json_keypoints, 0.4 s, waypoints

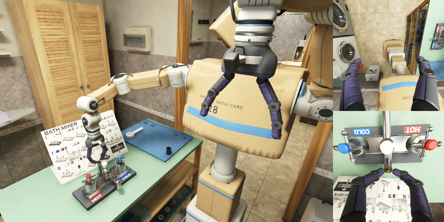R 359 -530 143, 0 0 -100, 100 -8 0, 18, tips 0 -17 146, 0 17 146. L 386 120 591, 1 0 -100, 0 -100 0, 126, tips 0 75 146, 0 -74 147. Base. Camera 740 216 759, -72 -57 -40, -62 78 1
{"right": {"points": [358.8, -530.2, 262.9, 340.4, -529.0, 142.9, 377.8, -531.9, 143.0], "thumb": [0.0, -17.5, 145.7], "index": [0.0, 16.6, 146.1]}, "left": {"points": [384.0, 120.3, 711.5, 385.6, 47.1, 591.5, 385.8, 193.2, 591.4], "thumb": [0.0, 74.5, 146.0], "index": [0.0, -74.1, 146.5]}, "base": [0.0, 0.0, 0.000]}

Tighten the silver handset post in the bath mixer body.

{"right": {"points": [358.5, -531.5, 262.7, 345.3, -545.1, 142.6, 372.2, -517.4, 142.7], "thumb": [0.0, -17.9, 145.7], "index": [0.0, 17.0, 146.2]}, "left": {"points": [384.2, 120.4, 711.4, 385.7, 47.3, 591.5, 385.9, 193.4, 591.4]}}
